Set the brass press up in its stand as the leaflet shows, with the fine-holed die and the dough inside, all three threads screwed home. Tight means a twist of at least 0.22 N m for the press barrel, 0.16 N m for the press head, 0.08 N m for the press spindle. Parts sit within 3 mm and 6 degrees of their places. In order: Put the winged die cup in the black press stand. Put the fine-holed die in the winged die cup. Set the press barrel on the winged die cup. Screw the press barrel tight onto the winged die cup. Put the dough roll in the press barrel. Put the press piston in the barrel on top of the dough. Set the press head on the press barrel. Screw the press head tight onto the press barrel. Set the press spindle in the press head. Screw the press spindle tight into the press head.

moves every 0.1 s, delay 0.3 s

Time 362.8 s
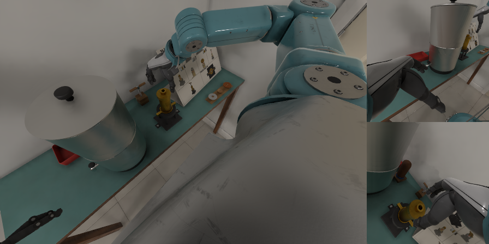C558 R483590342500600501414500550077t515501624i521593626m504593625e577542343 L427610229558575533550500413096t515512623i521394624m504394625e436578124

Rt500489499i495511498m502457462
Rt500491499m502468459
hold
hold
Rm500499493
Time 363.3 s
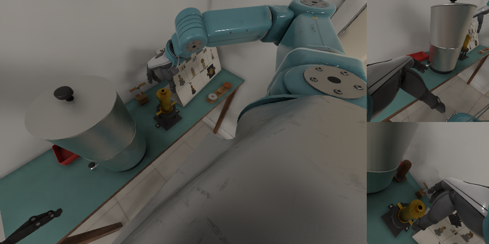C558 R483590342500600501414500550072t515493624i517602625m505558606e577542343 L427610229558575533550500413096t515512623i521394624m504394625e436578124

hold
hold
hold
R491497509500499500500t500505501i499497501
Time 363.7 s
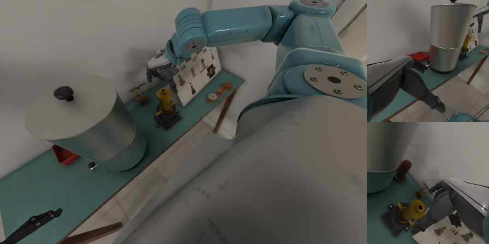C558 R483590342500600501414500550071t515488623i516605624m506544578e577542343 L427610229558575533550500413096t515512623i521394624m504394625e436578124

R481495518500497500500t500511501i499487502
R471497524t500515501i499482502
R465501527500498500500t500513500
R462505528t500512500i500490500e465501511
